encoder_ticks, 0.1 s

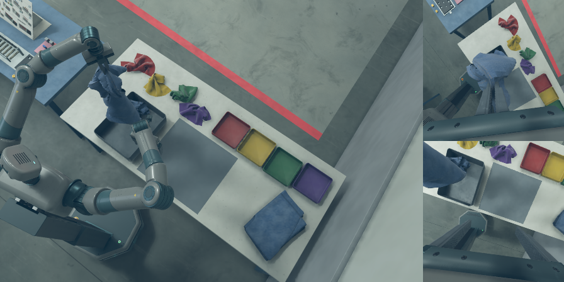R joints -21 129 30 125 -57 73 -133, 445 -342 1367, 0 0 -100, 0 -100 0, 128. L joints 123 -1 -90 44 114 -112 104, 659 -17 1563, 0 0 -100, 81 -59 0, 8. Torso joints 939. Base. Camera 57 -792 2976, 33 10 -94, 42 -91 5
1813,3519,2388,3468,1397,2877,537,128,3442,2037,1023,2546,3348,769,3228,8,939,0,0,2048

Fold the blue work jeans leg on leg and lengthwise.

1814,3519,2388,3469,1397,2877,537,128,3444,2036,1023,2544,3348,768,3227,4,939,0,0,2048
